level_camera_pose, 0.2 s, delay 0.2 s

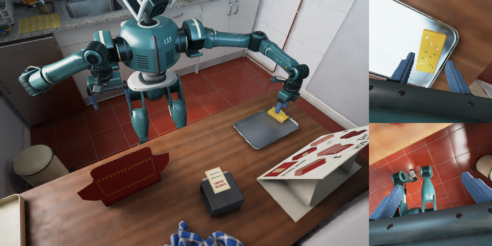R -276 556 599, 0 100 0, -95 0 -31, 110. L 484 716 739, 0 100 0, 77 0 64, 57. Base. Camera 1637, 1 75 66, 100 -1 0
R431639400500600500405500469110 L621679435500600500577500564057 B500500500

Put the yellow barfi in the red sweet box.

L621687434500600500577500564054
